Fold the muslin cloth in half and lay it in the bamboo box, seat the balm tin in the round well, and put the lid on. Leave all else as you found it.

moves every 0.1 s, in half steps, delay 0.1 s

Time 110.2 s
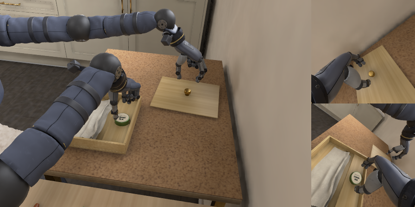C537 R479618400500600500530500595067t515505625i523588626m506588626r490540566l479539560e442586306 L536615445500600500401500514052t515486625i524419625m506419625r490459566l479461560e436582466

R498496498500502500500 L500500500
R495490495500504500500 L500502500
R495484493500506500500 L500502500
R493480491500506500500 L500504500
R490476487500508500500 L500506500
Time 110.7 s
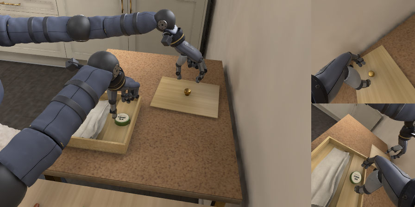C537 R479616399500600500533500594067t515505625i523588626m506588626r490540566l479539560e441585305 L536615445500600500401500514052t515486625i524419625m506419625r490459566l479461560e436582466

R488476483500510500500e488478483 L502506500
R487474479500510500500e485478480 L502506500
R485472476500510500500 L500506500
R481474474500512500500 L500508502
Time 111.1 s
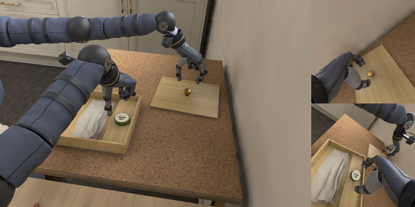C537 R476611395500600500539500592067t515505625i523588626m506588626r490540566l479539560e439581301 L536617444500600500401500514052t515486625i524419625m506419625r490459566l479461560e436583466

R478478471500512500500 L500512502
R478480467500518500500 L500510500
R477480463500522500500 L500510500
R475482459498524500500 L500512500
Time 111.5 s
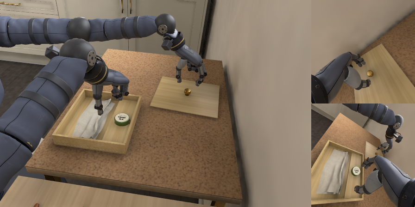C537 R472605389500600500549499587067t515505625i523588626m506588626r490540566l479539560e434579295 L537619445500600500401500514052t515486625i524419625m506419625r490459566l479461560e436584466

R474482457498526500500 L500514500
R472482453500524502500 L500514500
R469484450500524502500 L500514500
R469486448500524500500 L500514500
